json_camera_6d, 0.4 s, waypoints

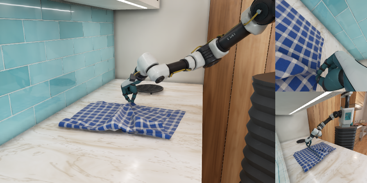R -31 41 1102, 12 88 47, -86 -14 49, 0, tips 16 40 123, 18 55 124, 7 45 63, -11 43 56, -22 42 51. Camera 376, 0 -96 -27
{"arm": {"position": [-0.031, 0.041, 1.102], "rotation": [-0.496, 0.459, -0.737, -0.860, -0.142, 0.490], "gripper": 0.000, "thumb": [0.016, 0.040, 0.123], "index": [0.018, 0.055, 0.124], "middle": [0.007, 0.045, 0.063], "ring": [-0.011, 0.043, 0.056], "little": [-0.022, 0.042, 0.051]}}

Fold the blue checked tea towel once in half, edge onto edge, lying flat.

{"arm": {"position": [-0.025, 0.039, 1.110], "rotation": [-0.522, 0.455, -0.722, -0.843, -0.147, 0.517], "gripper": 0.000, "thumb": [0.017, 0.054, 0.117], "index": [0.019, 0.042, 0.118], "middle": [0.007, 0.044, 0.063], "ring": [-0.011, 0.043, 0.055], "little": [-0.022, 0.041, 0.051]}}
